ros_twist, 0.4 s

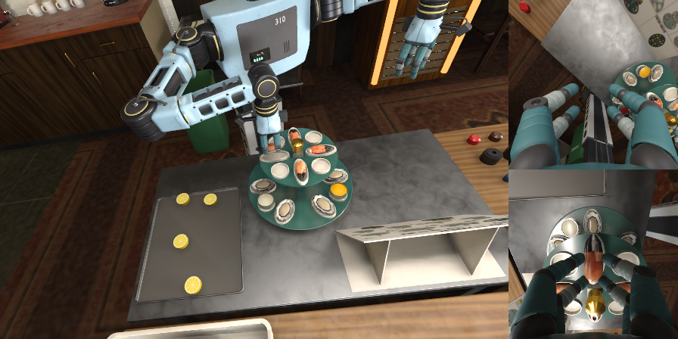R 349 -125 271, -1 -1 -100, -93 37 0, 22, tips 19 -18 131, 19 20 131, -19 15 130, -19 -13 130. L 403 294 402, 0 0 -100, 44 -90 0, 41, tips 18 29 131, 19 -28 132, -19 -28 131, -19 29 131. Base. Camera 864 -310 824, -63 14 -77, 39 91 -15

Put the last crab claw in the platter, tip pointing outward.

right_twist: {linear: {x: 0.001, y: 0.005, z: -0.047}, angular: {x: 0.00, y: -0.02, z: -0.02}}
right_gripper: {position: 0.007}
right_thumb: {thumb_x: 0.000, thumb_y: 0.000, thumb_z: 0.000}
right_index: {index_x: 0.000, index_y: 0.000, index_z: 0.000}
right_middle: {middle_x: 0.000, middle_y: 0.000, middle_z: 0.000}
right_ring: {ring_x: 0.000, ring_y: 0.000, ring_z: 0.000}
left_twist: {linear: {x: -0.001, y: 0.000, z: 0.000}, angular: {x: 0.00, y: 0.00, z: 0.00}}
left_gripper: {position: 0.041}
left_thumb: {thumb_x: 0.000, thumb_y: 0.000, thumb_z: 0.000}
left_index: {index_x: 0.000, index_y: 0.000, index_z: 0.000}
left_middle: {middle_x: 0.000, middle_y: 0.000, middle_z: 0.000}
left_ring: {ring_x: 0.000, ring_y: 0.000, ring_z: 0.000}
cmd_vel: {linear: {x: 0.000, y: 0.000}, angular: {z: 0.000}}
